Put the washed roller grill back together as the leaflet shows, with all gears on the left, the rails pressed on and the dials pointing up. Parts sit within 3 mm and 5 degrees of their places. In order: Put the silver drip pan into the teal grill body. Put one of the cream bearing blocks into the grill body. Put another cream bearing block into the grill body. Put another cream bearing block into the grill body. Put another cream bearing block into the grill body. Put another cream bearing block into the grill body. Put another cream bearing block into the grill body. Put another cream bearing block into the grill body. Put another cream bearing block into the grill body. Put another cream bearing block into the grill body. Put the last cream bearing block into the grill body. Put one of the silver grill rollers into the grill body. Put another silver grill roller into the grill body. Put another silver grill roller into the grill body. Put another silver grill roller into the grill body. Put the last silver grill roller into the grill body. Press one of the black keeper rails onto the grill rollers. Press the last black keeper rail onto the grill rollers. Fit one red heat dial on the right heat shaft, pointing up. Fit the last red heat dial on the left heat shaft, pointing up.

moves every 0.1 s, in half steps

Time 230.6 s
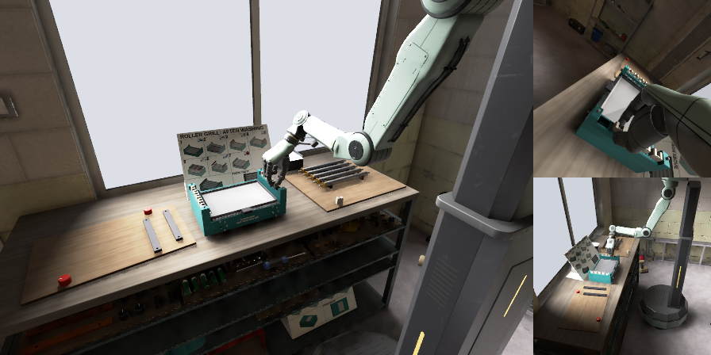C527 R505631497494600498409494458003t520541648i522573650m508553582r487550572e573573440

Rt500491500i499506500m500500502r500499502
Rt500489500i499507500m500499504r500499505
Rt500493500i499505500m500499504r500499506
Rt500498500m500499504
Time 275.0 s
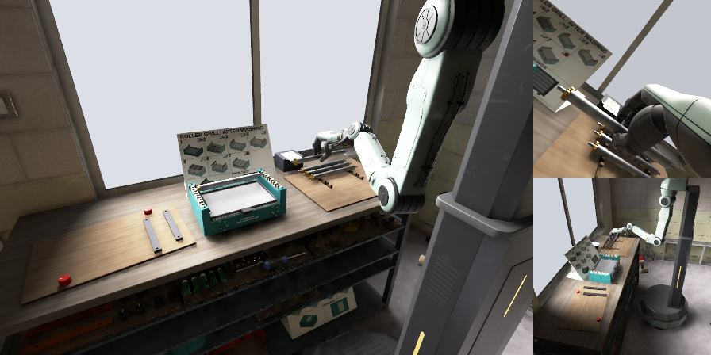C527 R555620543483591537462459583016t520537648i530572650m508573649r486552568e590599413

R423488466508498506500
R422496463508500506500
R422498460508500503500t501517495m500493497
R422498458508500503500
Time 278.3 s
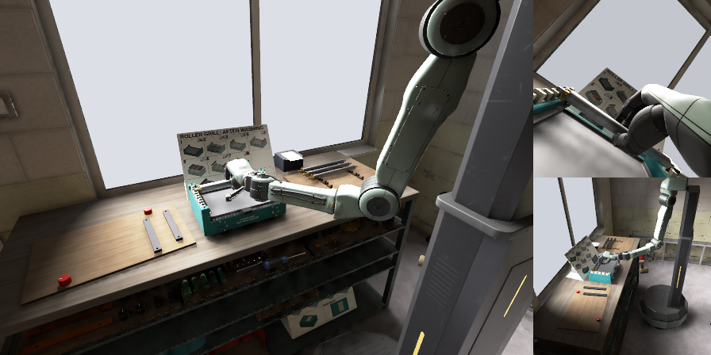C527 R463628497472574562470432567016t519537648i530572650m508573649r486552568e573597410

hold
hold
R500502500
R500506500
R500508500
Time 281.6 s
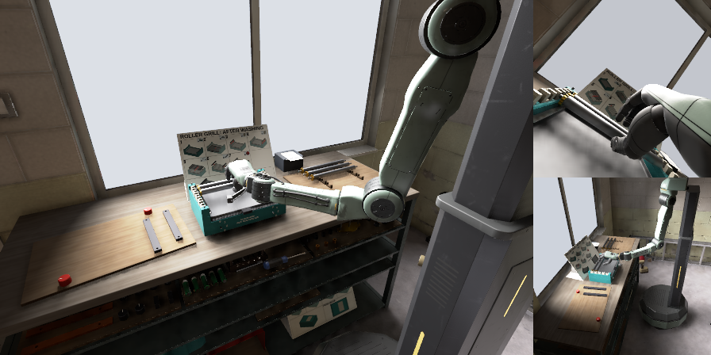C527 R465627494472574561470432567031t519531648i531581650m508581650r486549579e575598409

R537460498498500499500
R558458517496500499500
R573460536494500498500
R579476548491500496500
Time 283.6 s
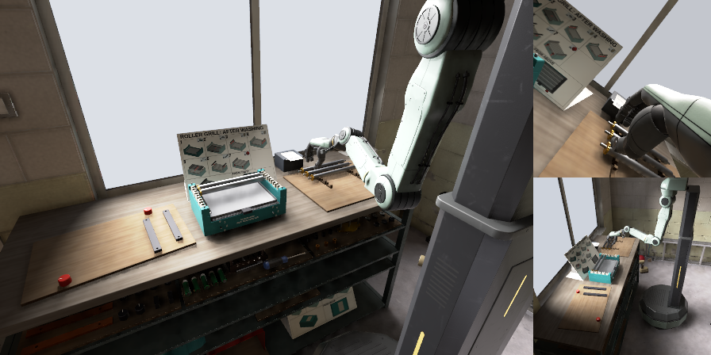C527 R553630547485594531460466585031t519531648i531581650m508581650r486549579e589598418

R582520550491502496500
R585522547491502496500
R586522546494500495500
R584524544494500495500
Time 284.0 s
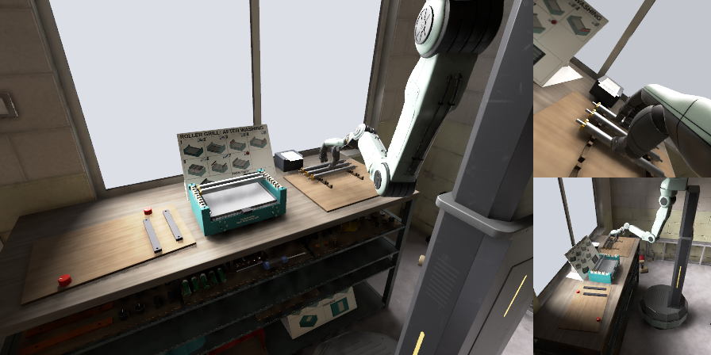C527 R572636558487596525459472587031t519531648i531581650m508581650r486549579e592595431

R577526544492500494500
R553532536
R525534524498502499500
R509528514
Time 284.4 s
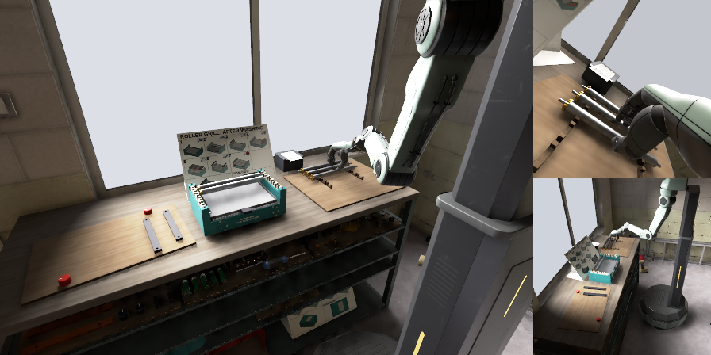C527 R582643564489597521458476588031t519531648i531581650m508581650r486549579e596592441

R504520508
R502510504
hold
hold
hold
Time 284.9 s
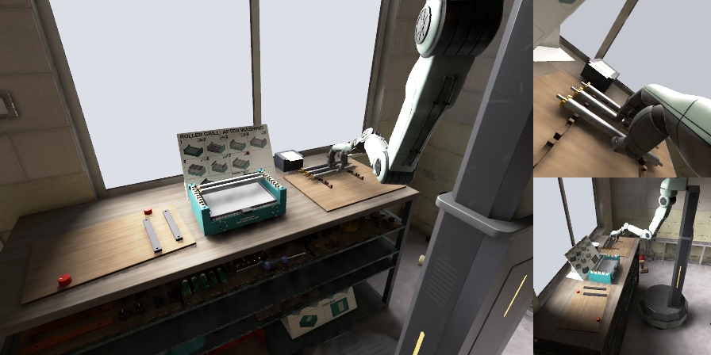C527 R582645565489597521458476588031t519531648i531581650m508581650r486549579e596591442

hold
hold
R498504503
R496508505
R495514506
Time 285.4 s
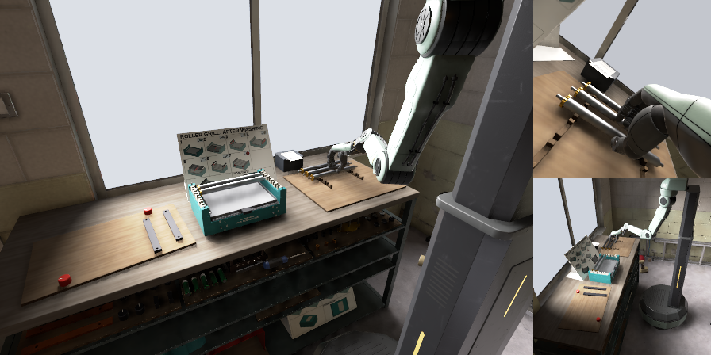C527 R582646566489597522459476588031t519531648i531581650m508581650r486549579e596591443

R495518506
R498518506
R498514506
R496514505
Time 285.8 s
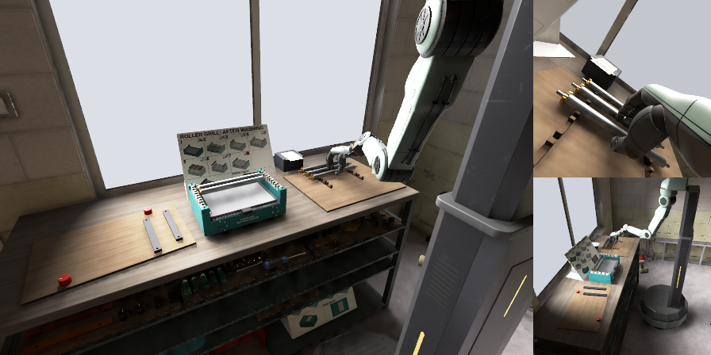C527 R581650567489597521458476588031t519531648i531581650m508581650r486549579e596590445

R496514505
R499512502
R499508502
hold
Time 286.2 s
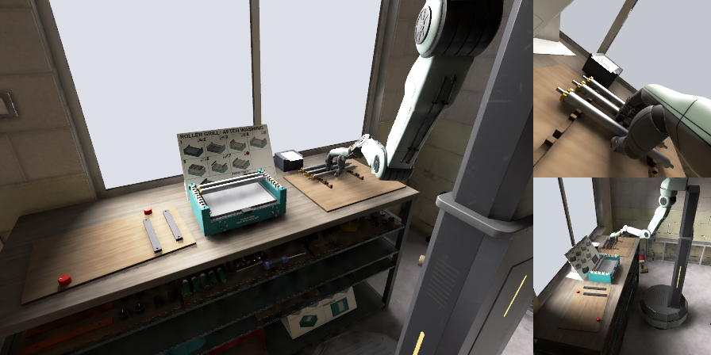C527 R581652568489597522459476588031t519531648i531581650m508580649r486549579e596589446

Rm500501501
hold
Rm500502501
Rt500501500i500499500m500500501
R500504500t500505500i500496500m500496500
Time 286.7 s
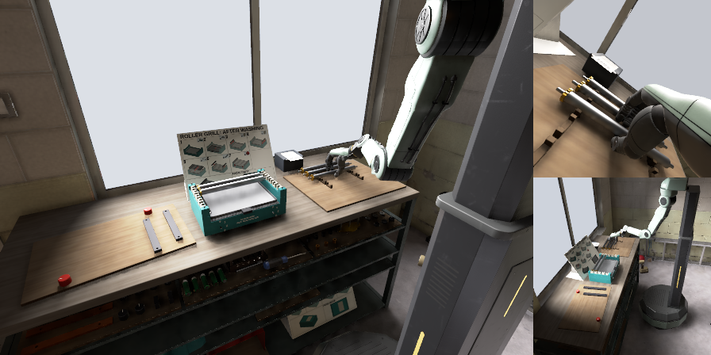C527 R581652568489597522459476588029t519531648i531580650m508579650r486549579e596590446

R499506502i500496500
Rt500504500i500496500m500495500
Rt500504500i500496500m500496500
Rt500499500i500496500m500496500
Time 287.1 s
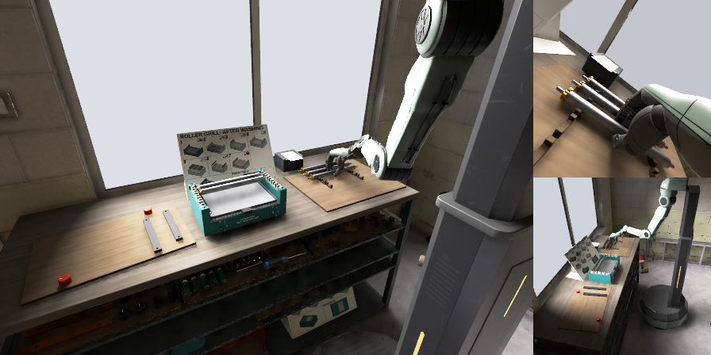C527 R581653568489597522459476588020t519536649i531575650m508574650r486549579e596589446

Ri500495500m500501500
Ri500495500
Rt501503500i500499500m500499500
Rt501510498i499497499m500495499r500500498
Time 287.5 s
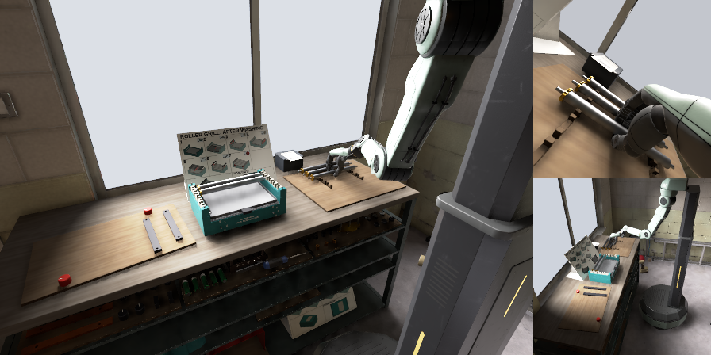C527 R581653568489597522459476588019t519535649i531573650m508573650r486549579e596589446

Rt502517495i499494497m499492497r500500496
Rt502518495i499492497m499492497
R500502500i499491497m499491497r500500497
Rr500500497
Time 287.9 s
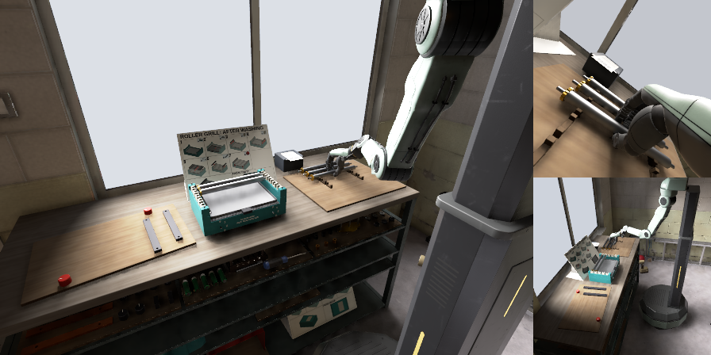C527 R580653568489597522458476588016t519537648i531572650m508572649r486549575e596589446

Rr500500497
Rr500501497
Rr500501497
R502498501
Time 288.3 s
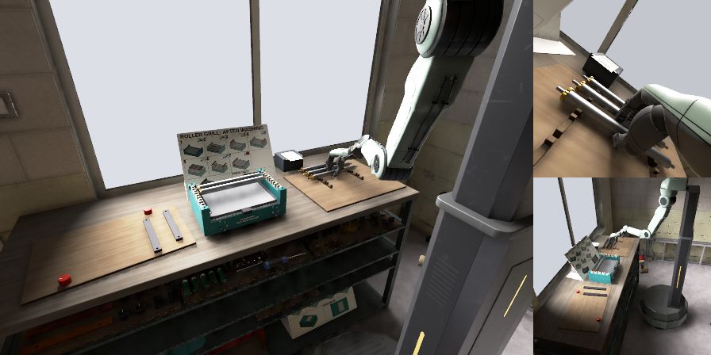C527 R580653568489597522458476588016t519537648i531572650m508572650r486550571e596589446

R502496501r500501497
R502490501
R500482500
R501480498t501517495r500501499
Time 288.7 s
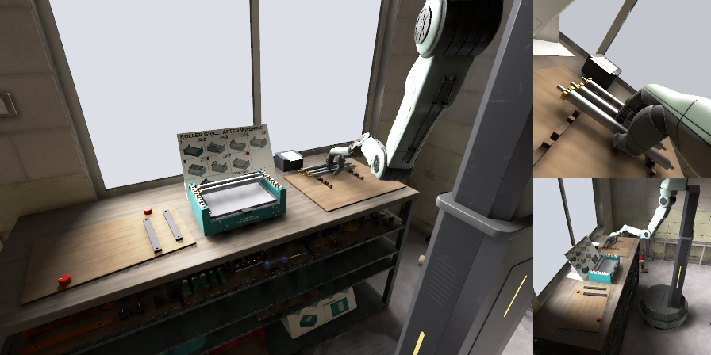C527 R581650568489597522458476588016t520537648i531572650m508572650r486551568e596590446

R501484498
R498484499
R497484500
R499486502
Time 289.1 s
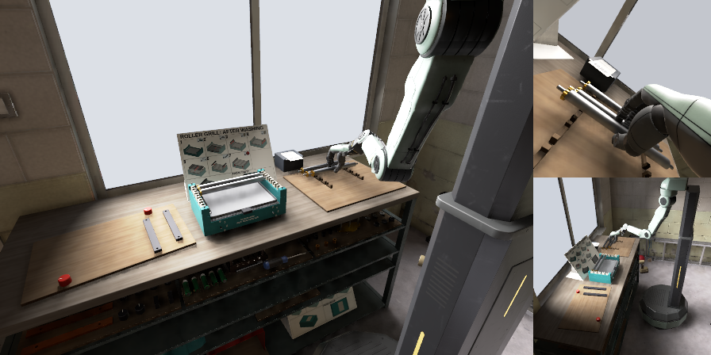C527 R581647568489597522459476588016t519537648i531572650m508572650r486551568e596590445

R500490500
hold
hold
hold
R496488499
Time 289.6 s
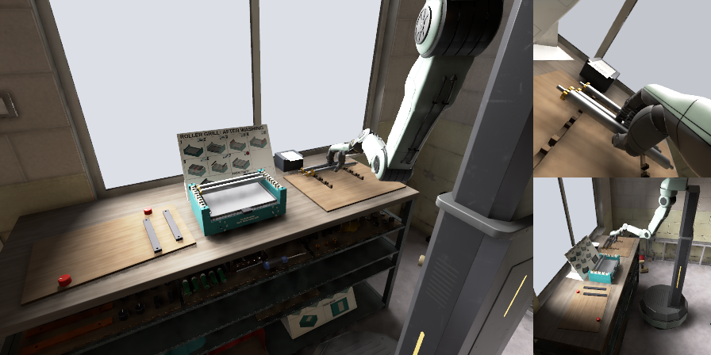C527 R581647568489597521459476588016t519537648i531572650m508572650r486551568e596590445

R492476497
R487462490
R478454483502500501500
R463452472506500502500
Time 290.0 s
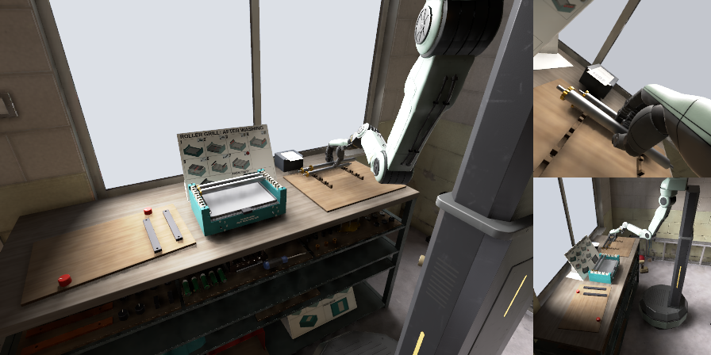C527 R577639566489597522459475588016t519537648i531572650m508572650r486551568e594591442

R451456462509500504500
R443456459509500504500
R440456459509500504500
R440458459511500506500
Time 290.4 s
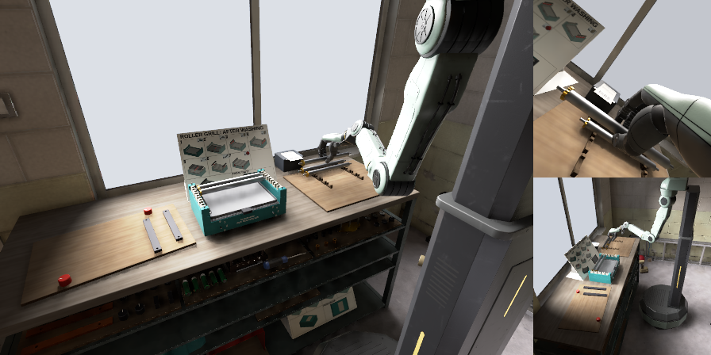C527 R565629558487595529460468586016t519537648i531572650m508572650r486551568e591595431

R442460458511500506500
R443464459511500506500
R440466459511500506500
R437474457509500504500
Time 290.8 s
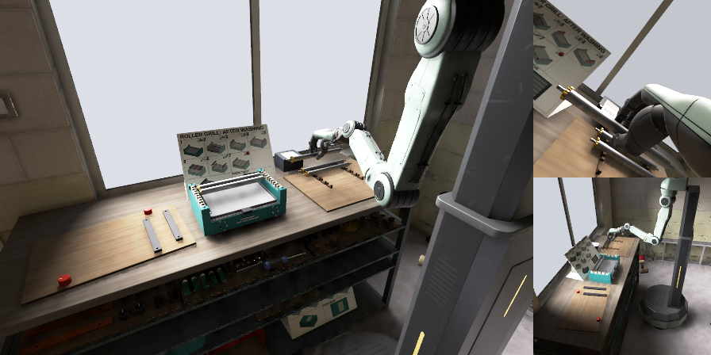C527 R552620549483591537462459583016t519537648i531572650m508572650r486551568e589598419

R434482455508500503500
R428492450508498503500
R426498446508498503500
R427498444506500505500
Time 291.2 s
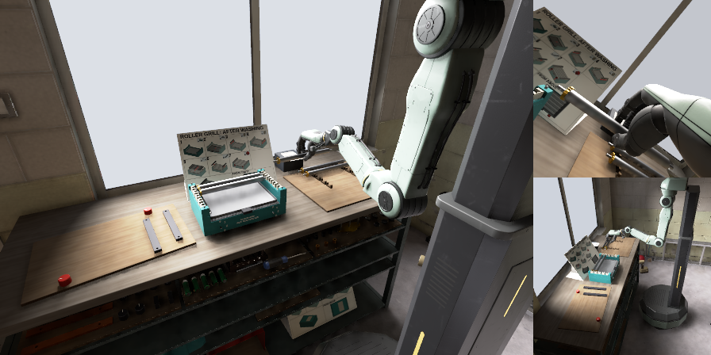C527 R536618538481588543462453580016t519537648i531572650m508572650r486551568e589599409

R429496445506500505500
R429500445508500503500
R429502445508498503500
R426502446506498505500
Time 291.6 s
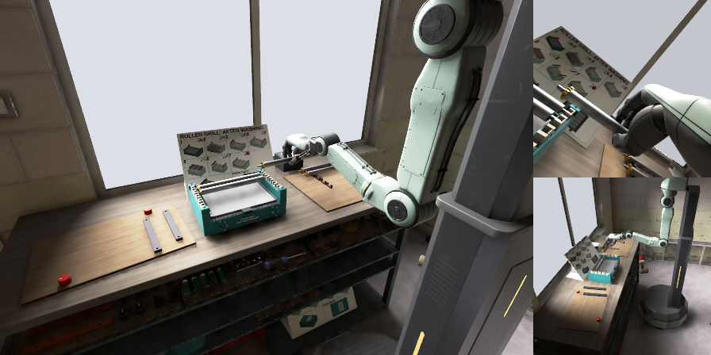C527 R520617525479585548464448577016t519537648i531572650m508572650r486551568e591599402

R425502447506500505500
R426502448508500503500
R426504448508498503500
R427504447506498505500
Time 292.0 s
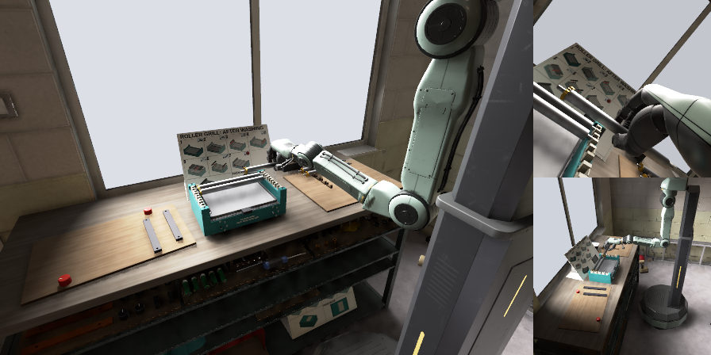C527 R503618514477582553465442574016t519537648i531572650m508572650r486551568e593599401

R427504447506500505500
R425504450506500505500
R424502452508498503500
R423498449506498502500
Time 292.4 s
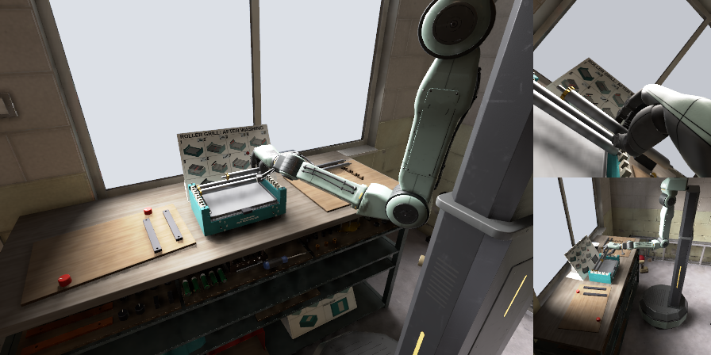C527 R486618502475578558467437570016t519537648i531572650m508572650r486551568e590599403

R423496449505500504500
R431500455505500504500
R442510461505498504500
R459520471503498502500
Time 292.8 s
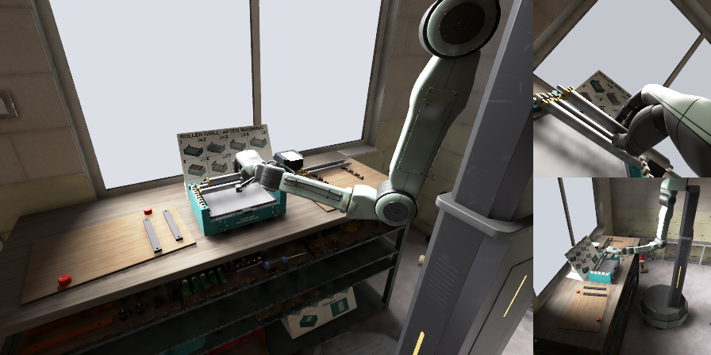C527 R471619492473574561469433567016t519537648i531572650m508572650r486551568e582599406

R472526481
R486528489500500500500
R492526494
R497518498
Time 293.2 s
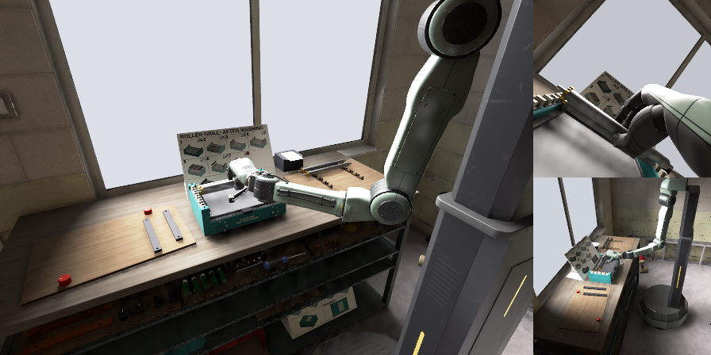C527 R467625489473574562469432567016t519537648i531572650m508572650r486551568e579598407

R500510500
R502506501
hold
hold
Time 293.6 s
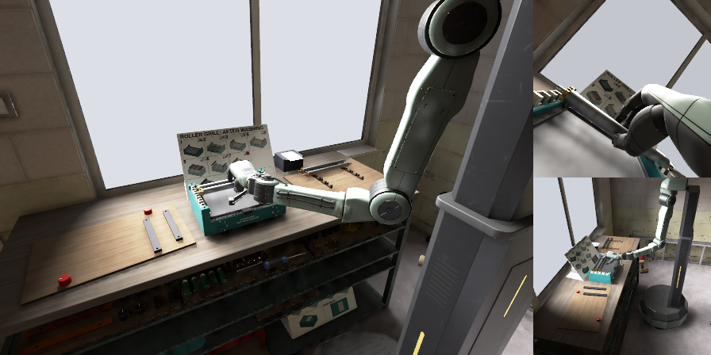C527 R466626489473574562469432567016t519537648i531572650m508572650r486551568e579598407

R503504500
R503508500
R503506500t500517495i498491497m500492496
hold
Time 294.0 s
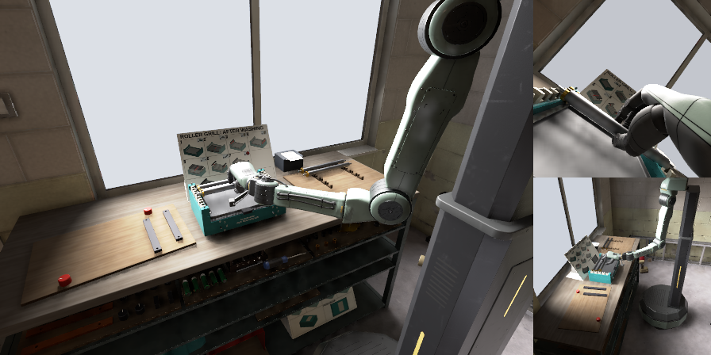C527 R467628489473574562469432567016t519537648i531571650m508572650r486551568e579598407

hold
hold
R500502500
R499504502
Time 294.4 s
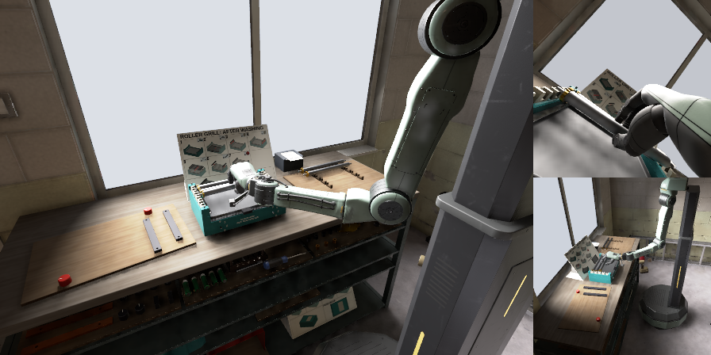C527 R467628489473574562469432567016t519537648i530571650m508572649r486551568e579598407

R499506502
R500510500
R500512500
R500510500
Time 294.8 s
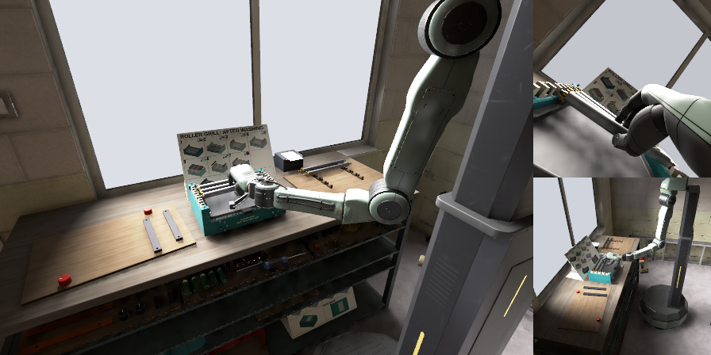C527 R467631489473574562469432567016t519537648i530571650m508572649r486551568e578598407

R500506500
R500504497
hold
R500500500
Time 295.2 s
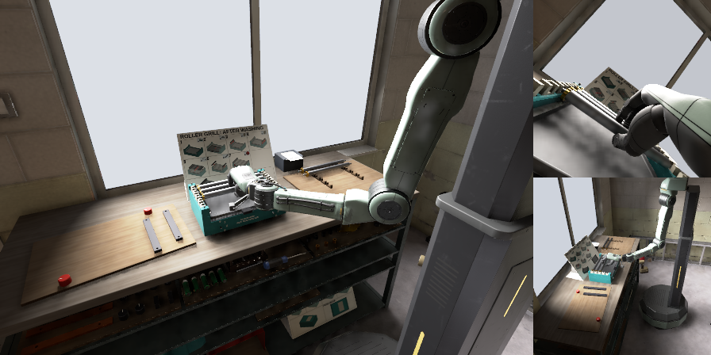C527 R467631489473574562469432567016t519537648i530571650m508572649r486551568e578598407

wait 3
R500500500t501513497i499494498m500494498
Rt500504499i500498499m500498499
Rt500499500i500501500m500501500
hold
Ri500501500m500501500
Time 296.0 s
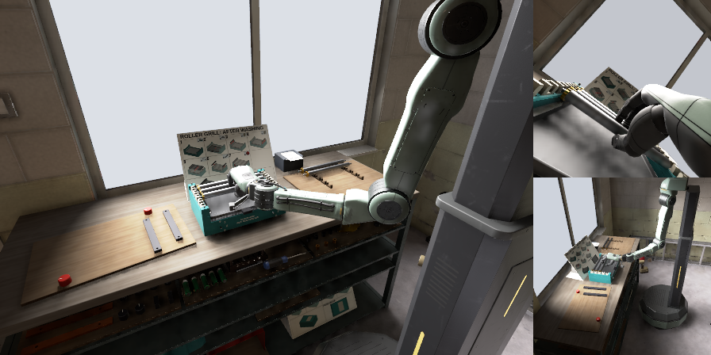C527 R467631489473574562469432567020t519535649i531573650m508573650r486551568e578598407

Rt500499500i500501500m500501500
Rt500497500i500503500m500503500
Rt500494500i500507500m500507500r500499503
R500500500500502500500t500496500r500498507
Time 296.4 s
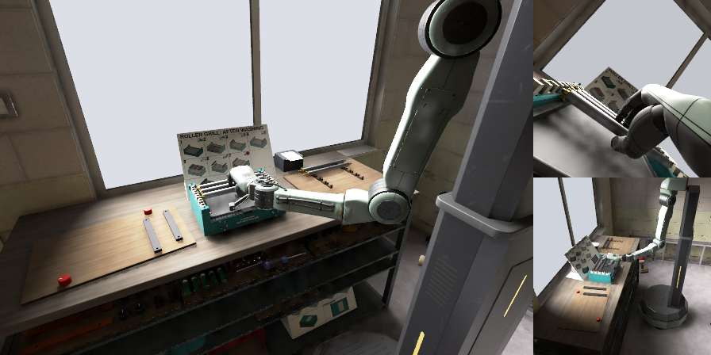C527 R467631489473574562469432567029t519530649i531578650m508579650r486551570e578598407

Rt501499500r500497508
Rt501501500i500503500r500499507
Ri500501500r500499505
Rt500501500r500500503
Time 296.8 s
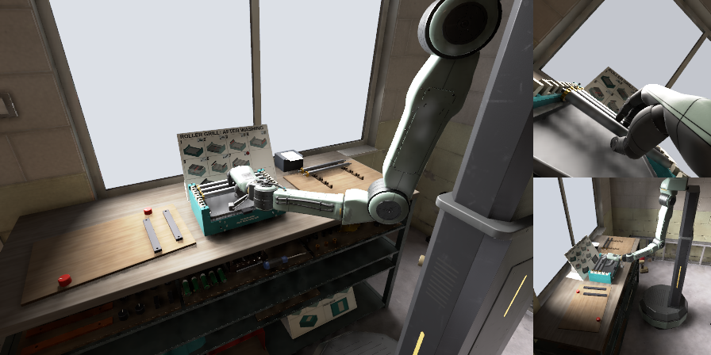C527 R467631489473574562470432567031t519530649i531581650m508581650r486548579e578598407

hold
hold
R502496497i500501501
R505490494
R507484488
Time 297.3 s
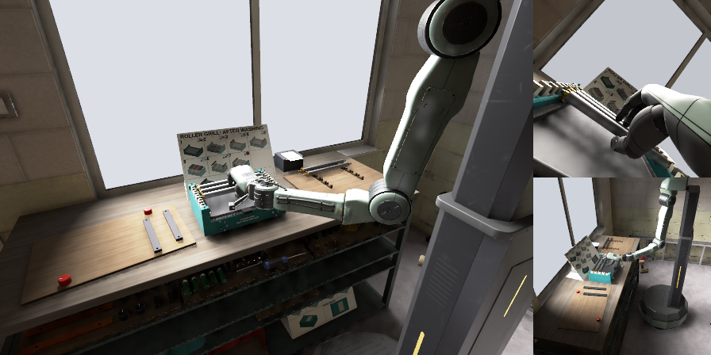C527 R467630488473574562470432567031t519531649i531582651m508581650r486548579e579598407

R511478483i500499499
R517470488
R527466498
R548462519497500498500
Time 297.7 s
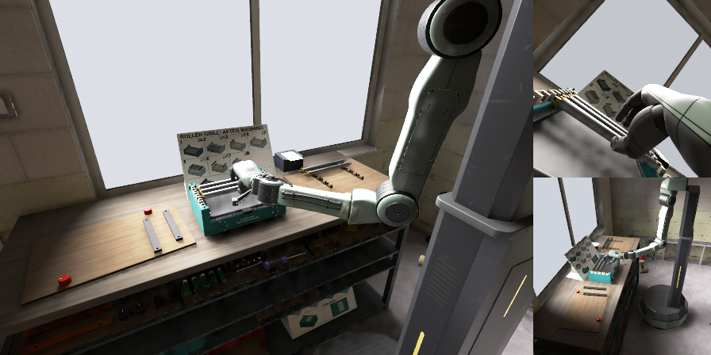C527 R471624486473574562470433567031t519531649i531581650m508581650r486548579e584599405

R567460541494500498500
R574474554492500497500
R572490560489500494500
R567498567488500496500
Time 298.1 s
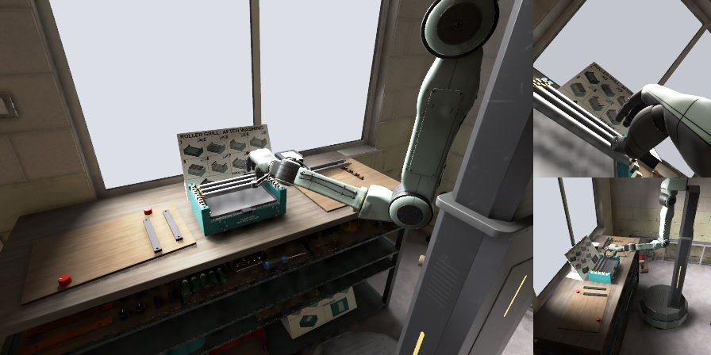C527 R487619497475579556467439572031t519531649i531581650m508581650r486548579e592599402

R565500570488500496500
R566500568489500494500
R569500565491500496500
R570502563491500496500
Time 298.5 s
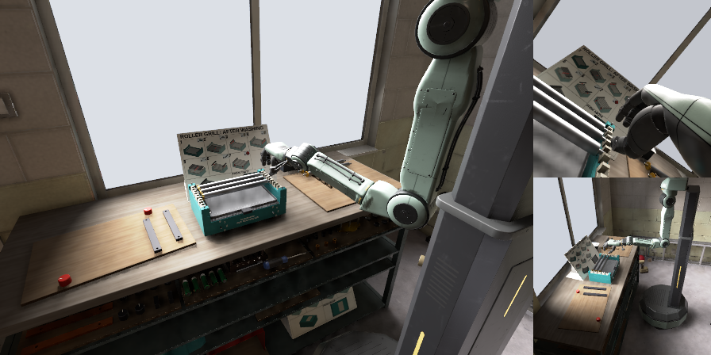C527 R502620512478584549464446577031t519531649i531581650m508581650r486548579e592599402

R570504563489500494500
R573506563489502494500
R575510563491502496500
R572516560492500497500
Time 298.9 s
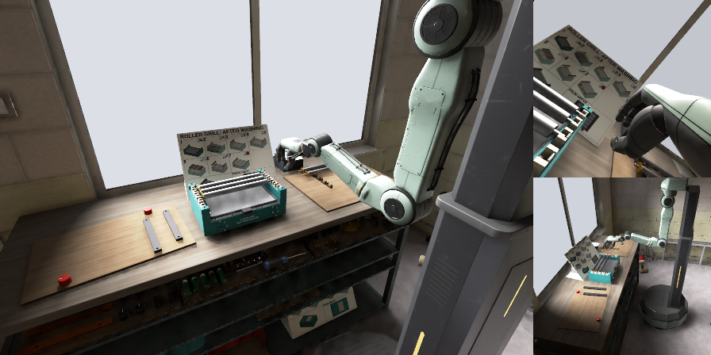C527 R518621526481589542463454581031t519531649i531581650m508581650r486548579e589599406

R570520556494500495500
R572518558492500494500
R572516558492500497500
R572518558492502497500
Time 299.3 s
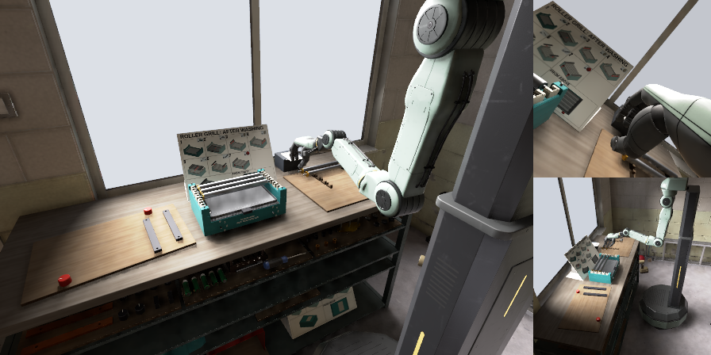C527 R534626539482592536461460583031t519531649i531581650m508581650r486548579e587599413

R572522558494502495500
R572522558494500495500
R571522559492500497500
R572520558491500496500
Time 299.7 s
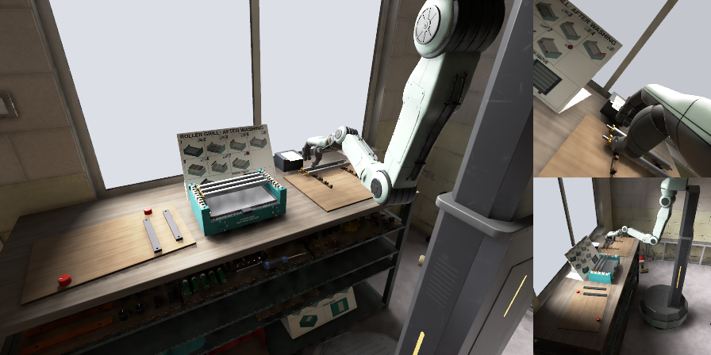C527 R550631552485594530460466585031t519531649i531581650m508581650r486548579e588597425

R573518556492500494500
R573518556494502495500
R573520556492502497500
R570522556492500497500
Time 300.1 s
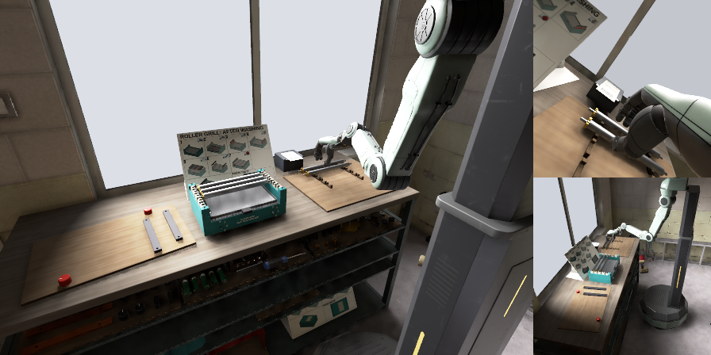C527 R566636565488596524459473587031t519531649i531581650m508581650r486548579e591592440

R564522554494500495500
R544528541
R519530527
R506526515
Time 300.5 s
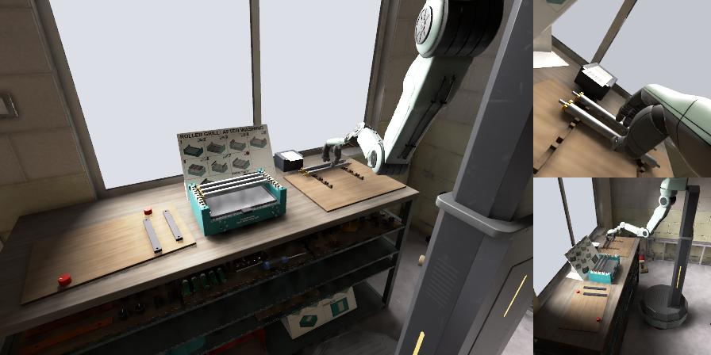C527 R576642574489597521458476588031t519531649i531581650m508581650r486548579e595587451

R501518508
R500510503
hold
hold
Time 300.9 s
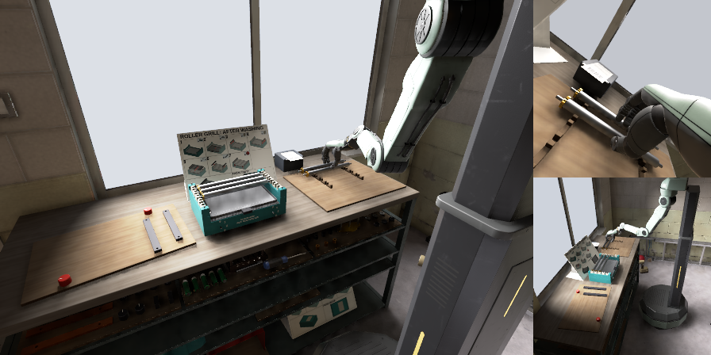C527 R577645576490597522458476588031t519531649i531581650m508581650r486548579e595586453

hold
hold
hold
R499504502
R498510506
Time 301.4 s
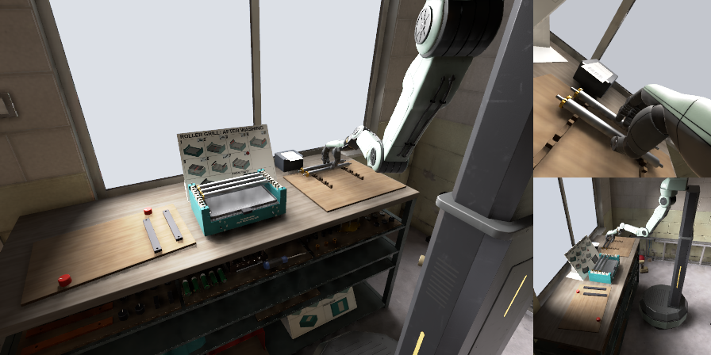C527 R577646576490597522458476588031t519531649i531581650m508581650r486548579e595586453

R498514506
R496516505
R496518505
R498516506
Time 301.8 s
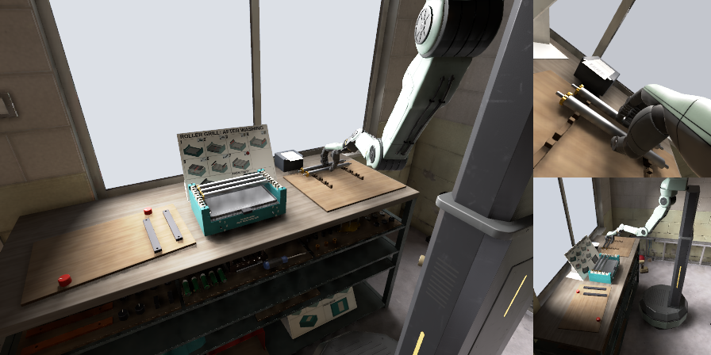C527 R576649577490597521458476588031t519531649i531581650m508581650r486548579e595585455

R499518504
R498518503
R498514503
R499508502
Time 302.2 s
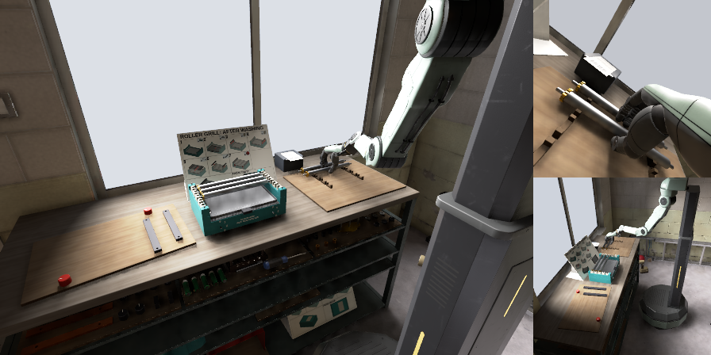C527 R576652578490597522458476588030t519531649i531581650m508579649r486548579e595584457

Rm500502501
hold
Rm500503501
hold
Rt500502500m500501501
Rt500505500i500496500m500497501
